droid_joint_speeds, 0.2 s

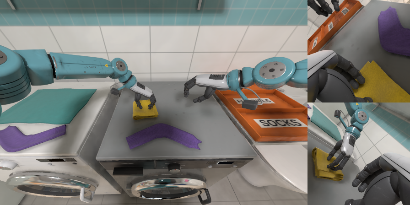R joints 157 51 -147 117 -32 11 138, 547 -156 138, 28 26 -92, 51 78 37, 26, tips 15 26 124, 21 67 125, 4 68 125. L joints 123 18 -124 71 -29 48 118, 598 43 37, 1 0 -100, -6 100 0, 29, tips 16 -25 124, 21 -69 126, 4 -69 125. Torso joints 182. Base. Head 0 40. Camera 209 0 394, 76 0 -65, 0 -100 0

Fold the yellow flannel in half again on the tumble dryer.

[0.00, 0.00, 0.00, 0.00, 0.00, 0.00, 0.00, 0.72, 0.000, 0.000, 0.000, 0.000, 0.000, 0.000, 0.000, 0.000, 0.000, -0.06, -0.07, 0.13, -0.25, 0.05, 0.37, -0.24, 0.70, 0.000, 0.000, 0.000, 0.000, 0.000, 0.000, 0.000, 0.000, 0.000, 0.000, 0.000, 0.000, 0.00, 0.00, 0.00]
